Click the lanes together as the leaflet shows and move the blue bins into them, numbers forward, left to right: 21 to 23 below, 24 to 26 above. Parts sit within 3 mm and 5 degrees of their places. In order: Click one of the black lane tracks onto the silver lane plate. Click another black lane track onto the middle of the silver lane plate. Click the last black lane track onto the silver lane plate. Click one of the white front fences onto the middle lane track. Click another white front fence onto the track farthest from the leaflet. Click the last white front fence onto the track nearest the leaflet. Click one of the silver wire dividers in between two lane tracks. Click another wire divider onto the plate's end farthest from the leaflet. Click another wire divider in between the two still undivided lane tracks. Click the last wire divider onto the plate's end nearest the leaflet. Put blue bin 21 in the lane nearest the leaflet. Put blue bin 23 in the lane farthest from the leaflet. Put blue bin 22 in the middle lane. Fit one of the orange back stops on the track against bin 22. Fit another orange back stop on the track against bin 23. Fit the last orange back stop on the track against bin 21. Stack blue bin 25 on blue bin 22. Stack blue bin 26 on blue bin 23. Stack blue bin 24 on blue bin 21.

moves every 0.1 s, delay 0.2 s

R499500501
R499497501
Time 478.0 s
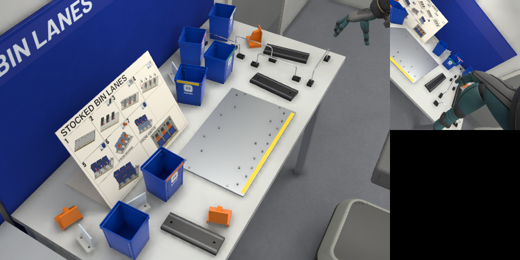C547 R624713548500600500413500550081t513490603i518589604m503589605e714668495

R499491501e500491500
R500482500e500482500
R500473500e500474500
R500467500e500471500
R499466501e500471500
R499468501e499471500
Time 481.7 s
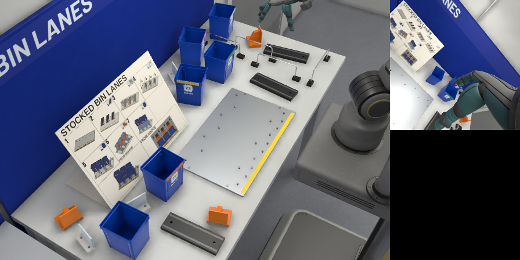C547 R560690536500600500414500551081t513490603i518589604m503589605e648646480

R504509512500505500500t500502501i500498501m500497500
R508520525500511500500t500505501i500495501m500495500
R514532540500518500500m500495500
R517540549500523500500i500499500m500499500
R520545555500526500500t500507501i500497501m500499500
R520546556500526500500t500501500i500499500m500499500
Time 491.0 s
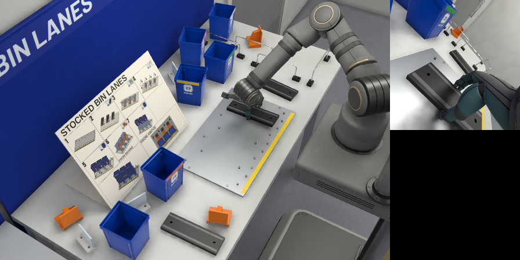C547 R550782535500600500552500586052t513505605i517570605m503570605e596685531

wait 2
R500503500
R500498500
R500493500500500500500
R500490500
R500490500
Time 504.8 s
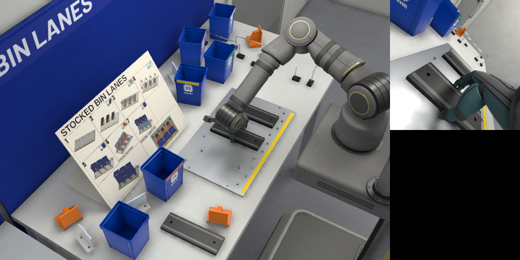C547 R535782509498600502553499585052t512506604i518571605m503571605e576691521

hold
R500500501500500500500
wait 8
Rt501515499i500491499m500495499
Rt500501500i500499500m500499500
Rt500499500i500501500m500501500
Rt500499500i500502500m500502500
R500500500t500499500i500502500m500503500
Rt500498500i500503500m500503500
Rt501493500i500508500m500509500
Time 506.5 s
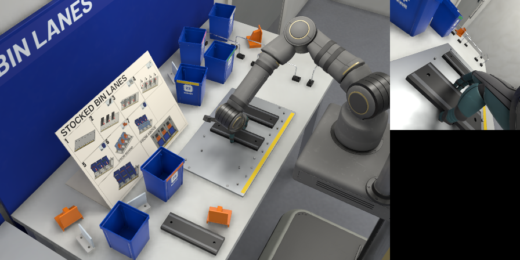C547 R535782510498600502553499585057t511503604i518573605m503573605e576690521

Rt501491500i500510500m500513500
Rt501493500m500513500
Rt501497500m500509499
R500495500500500499500m500501500
R500486500501500499500m500497500
R501477500500499499500m500495500
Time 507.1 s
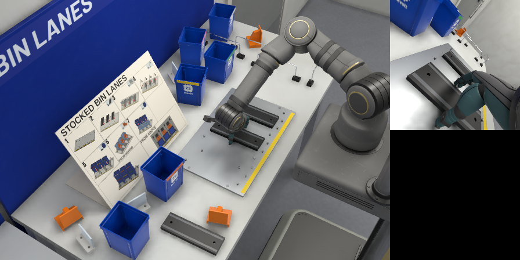C547 R535782510499600502553499585078t512495604i518583605m503588605e576690521

R502473500499498499500m500497500
R502476501498498499500
R502484501
hold
R500497501
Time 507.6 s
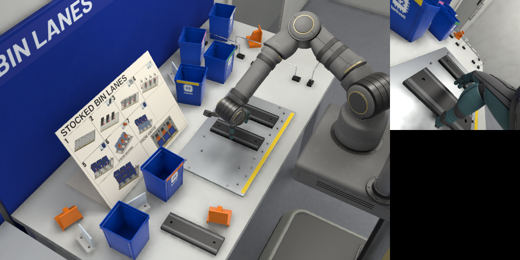C547 R535775509500600502551499586076t513495605i518584605m503584605e579686522

R500499501499500500500
hold
hold
R499510501
R499520501499500500500
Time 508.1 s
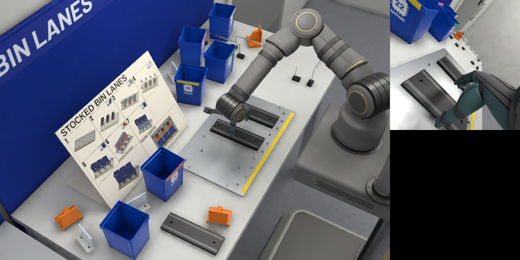C547 R535773510500600500551500586076t513495605i518584605m503584605e580684522

R499526501
R499525501
R500517500
hold
hold
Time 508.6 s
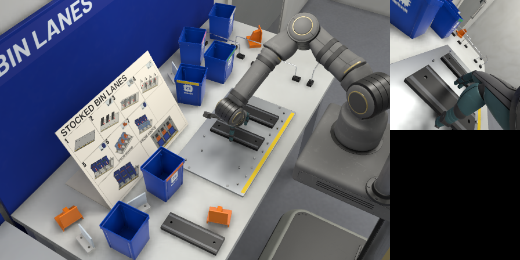C547 R535780510500600499551501586076t513495605i518584605m503584605e578688522

hold
hold
Rt500505500i500494500m500494500
Rt500511500i500489500m500488500
Rt500511500i500488500m500487500
Rt500511500i500489500m500488500
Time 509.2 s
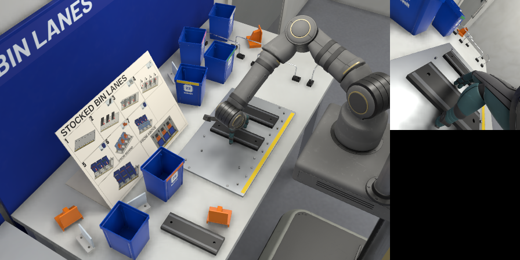C547 R535782510500600499551501586075t513496605i518582605m503583605e577690522

Rt500502500i500495500m500495500
Rt500504500i500498500m500499500
Rt500514500i500493500m500497500
Rt501524498i500487499m500494499
R500502500t501527496i500485498m500492498
R500505501i499484498m500491498
